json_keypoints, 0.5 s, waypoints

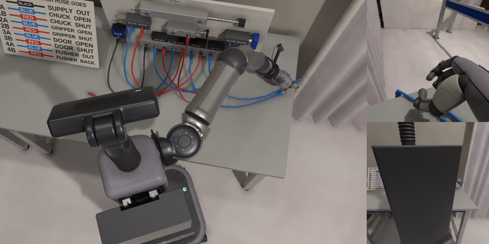R 276 -668 848, 18 -59 -79, -95 -30 0, 10, tips 14 23 91, 15 56 92, 6 36 62, -8 34 56. Base. Camera -205 -97 2281, 29 -7 -95, -29 -96 -2
{"arm": {"points": [254.3, -597.4, 943.3, 290.1, -663.2, 848.4, 261.4, -672.2, 848.6], "thumb": [14.2, 23.3, 90.7], "index": [14.8, 55.6, 91.5], "middle": [5.6, 36.3, 62.5], "ring": [-8.1, 33.8, 55.7]}, "base": [0.0, 0.0, 0.000]}

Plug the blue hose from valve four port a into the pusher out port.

{"arm": {"points": [262.2, -615.7, 889.3, 296.4, -682.3, 794.4, 267.3, -690.6, 794.5], "thumb": [14.1, 23.2, 90.9], "index": [14.4, 56.5, 91.4], "middle": [5.5, 36.4, 63.0], "ring": [-8.1, 33.8, 56.2]}, "base": [0.0, 0.1, 0.000]}
